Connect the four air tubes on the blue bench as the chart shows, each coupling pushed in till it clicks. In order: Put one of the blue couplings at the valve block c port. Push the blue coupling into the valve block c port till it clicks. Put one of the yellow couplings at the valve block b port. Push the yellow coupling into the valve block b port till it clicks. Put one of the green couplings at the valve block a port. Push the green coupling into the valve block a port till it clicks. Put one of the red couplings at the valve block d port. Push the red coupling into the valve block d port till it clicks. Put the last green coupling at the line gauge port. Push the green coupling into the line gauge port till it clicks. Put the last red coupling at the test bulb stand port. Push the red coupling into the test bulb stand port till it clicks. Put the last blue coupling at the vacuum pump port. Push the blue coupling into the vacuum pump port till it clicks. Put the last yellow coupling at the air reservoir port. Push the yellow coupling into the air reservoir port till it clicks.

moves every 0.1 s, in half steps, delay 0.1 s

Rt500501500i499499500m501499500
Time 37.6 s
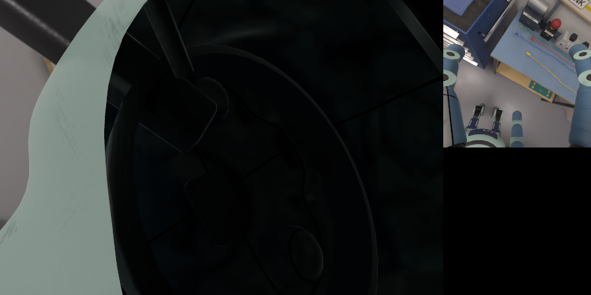C533 R486526275445573541567511573142t500418647i571541647m429541647e590482198

Rt500503500i495497501m505497501
Rt500521506i480488506m520488506
Rt500530507i480488505m520488505
Rt500530506i480488504m521488504
Rt500534500i479488501m521488501
Rt500537494i479489500m521489500
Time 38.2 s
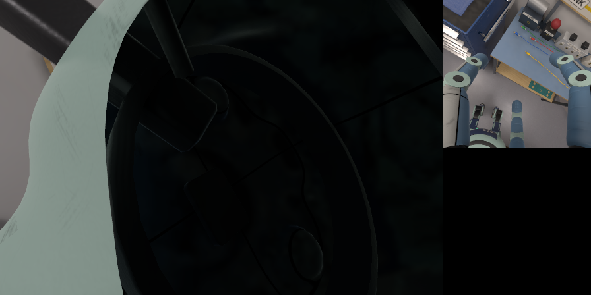C533 R486526275445573541567511573091t500450654i548527652m452527652e590482198

Rt500537489i482490498m518490498
Rt500534484i487493497m513493497
Rt500531480i491495497m508495497
Rt500527476i493496496m507496496
Rt500522477i495497497m505497497
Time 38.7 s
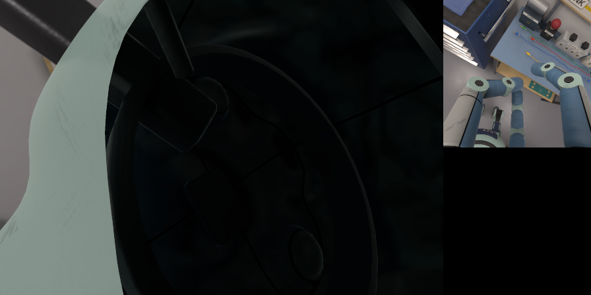C533 R486526275445573541567511573027t500506634i525515649m475515649e590482198

Rt500517480
Rt500511481
Rt500506488 B502498499
Rt500502494 B507492498
Rt500500496 B514484497
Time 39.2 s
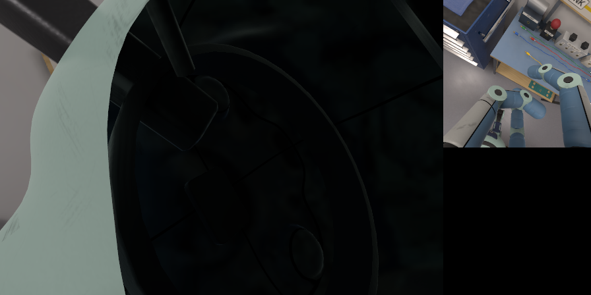C533 R486526276445573541567510573036t500528604i522513647m478513647e590482199

Rt500499496 B521477495
Rt500499496 B525472494
B528468493
Rt500500499 B528468492
B527470493
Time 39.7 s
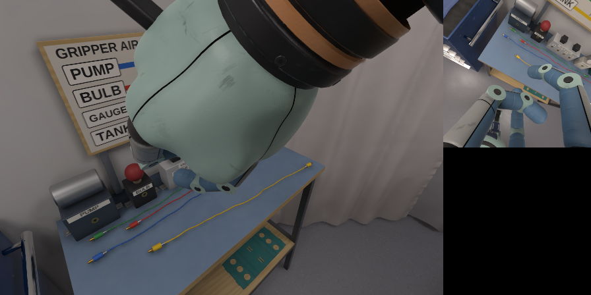C533 R484526296446573542569511572036t500527599i522513647m478513647e587482215

B524473494
Rt500500501 B519479495
Rt500501502 B512486496
B505494499
Rt500501502 B500497500
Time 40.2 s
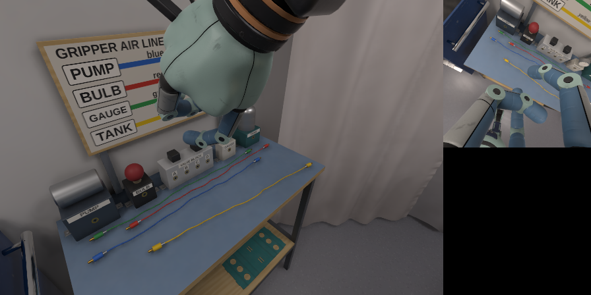C533 R483526314446573543570511570036t500528601i522513647m478513647e584482231

B499492500
B499484500
B499477500
B498472500
B498469500
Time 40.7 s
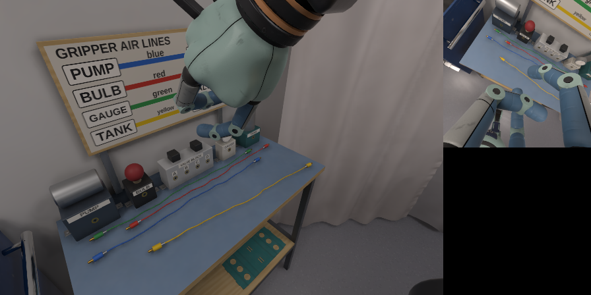C533 R488526319446573543570510570037t500529602i522513647m478513647e588482236

B498467500
B498466500
B499468499
B499470499
B498474500
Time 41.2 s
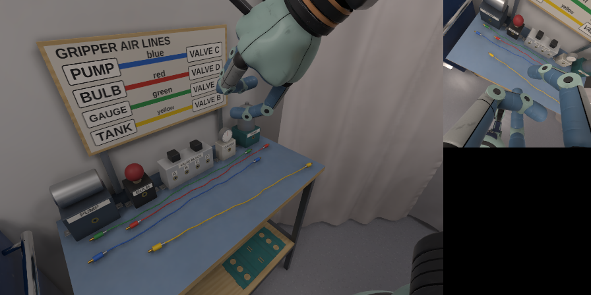C533 R500526332446573543570511570037t500529602i522513647m478513647e599482249

B498481500
B499487500
hold
hold
hold
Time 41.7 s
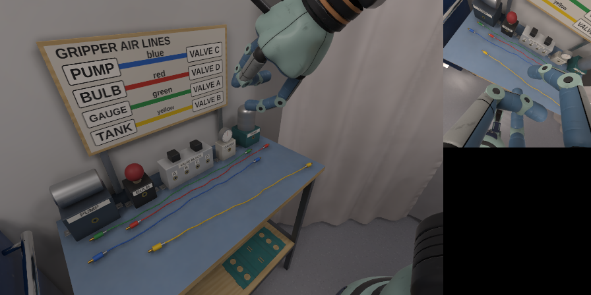C533 R505526339446573543570511570037t500529602i522513647m478513647e606482257

hold
hold
hold
hold
hold
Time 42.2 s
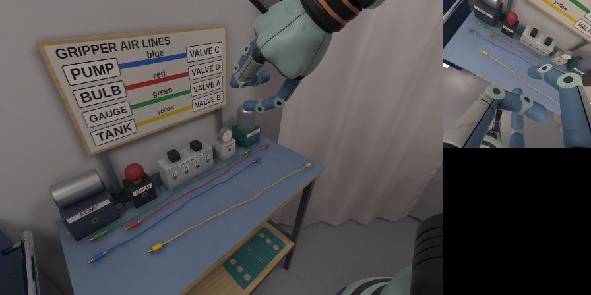C533 R504526338446573543570511570037t500529602i522513647m478513647e605482257

hold
hold
hold
R500508500
R500522500e500516500
R501538498e500534500
